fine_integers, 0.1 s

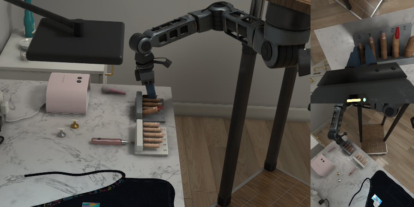R 443 -444 40, -17 17 -97, 71 70 0, 21. Camera 1775 739 1036, -65 -57 -50, -68 73 7
44319,-44426,3962,-11226,-26823,-1382,2074

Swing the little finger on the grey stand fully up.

44242,-44258,3693,-11231,-26838,-1377,1074
